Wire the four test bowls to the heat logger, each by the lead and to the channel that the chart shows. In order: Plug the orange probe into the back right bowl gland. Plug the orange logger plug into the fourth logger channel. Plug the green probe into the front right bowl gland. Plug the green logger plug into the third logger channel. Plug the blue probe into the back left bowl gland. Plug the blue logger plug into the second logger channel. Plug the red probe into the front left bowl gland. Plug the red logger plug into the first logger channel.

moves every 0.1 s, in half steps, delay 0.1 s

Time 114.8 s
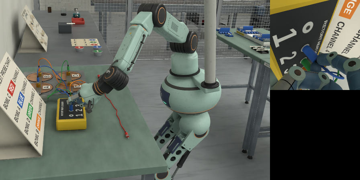C523 R444655562427561530441421517017t500528603i509507644m492506645e522566606

Rt500500498i509505499m491505499
Ri508505499
Rt500500499i508505499
Rt500500501i507504501m493503501
Ri501500502m499500502
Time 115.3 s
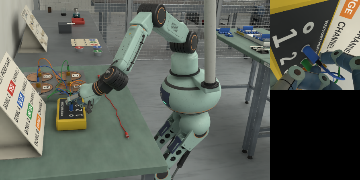C523 R443656562427561531441421517028t500529601i515511643m485510644e522566606

Ri499498503m501499502
Ri497497503m502498502
Ri497497501m502498501
hold
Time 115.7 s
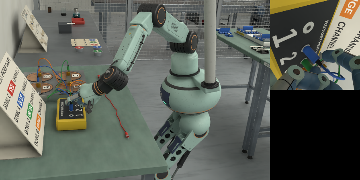C523 R443656562427562531441421517029t500529602i517511646m484510646e522566606

Ri499499500
hold
hold
R507484496499500498500
R516468494496502495500
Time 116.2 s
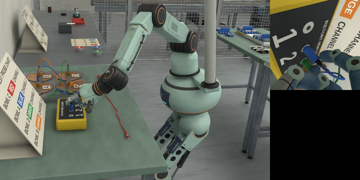C523 R444656562427562531441421517026t500528602i515509646m485509646e522566606

R520458493488508489500
R520456493479512481500
R522454492475514477500
R525454495475516477500
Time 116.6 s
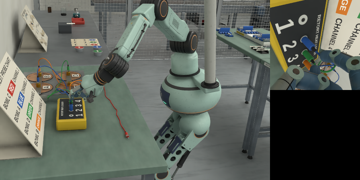C523 R448647561436572527435430529026t500529602i515509646m485509646e524559609

R527454495473516478500
R529454494473514478500
R527458495475514477500
R530460495475514477500
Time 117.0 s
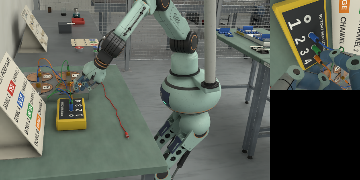C523 R454637559451585519429449549026t500528602i515509646m485509646e526550616

R533462495475516477500
R536464496475516477500
R539470493473514478500
R542476493473514478500
